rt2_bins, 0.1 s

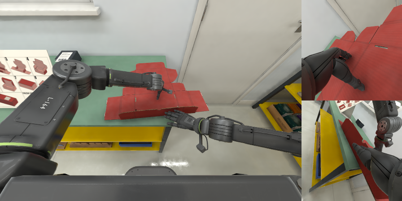R 333 -134 789, 10 11 -99, 66 73 14, 25, tips 47 87 63, 23 121 81, 3 129 86, -13 119 86, -33 103 72. L 569 -57 773, 1 0 -100, -96 29 -1, 81, tips 13 9 104, 18 -89 104, 3 -92 105, -11 -90 102, -24 -88 86. Base. Head 0 54. Camera 124 -1 1307, 58 0 -81, 0 -100 0

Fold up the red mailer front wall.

0 131 128 131 121 135 128 174 128 128 128 128 128 128 128 128 128 128 128 128 128 127 128 128 128 128 128 128 128 0 128 128 128 128 128 128 128 129 128 128 128 128 128 128 128 128 128 128 128 128
